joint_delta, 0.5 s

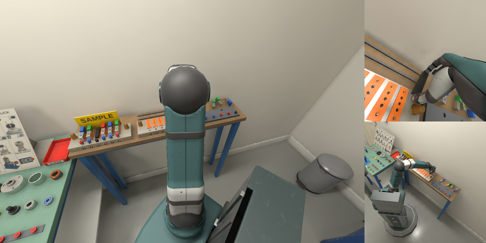R joints 51 13 110 20 -3, 415 -414 81, -2 -2 -100, 66 -75 1, 44, tips 15 7 124, 14 87 125, 6 45 63. Torso joints 544. Base. Head -53 44. Camera -10 107 600, 43 -57 -69, -80 -60 0

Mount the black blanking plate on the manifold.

R384413617473506485t501514499i501486499m500500500 B500500500
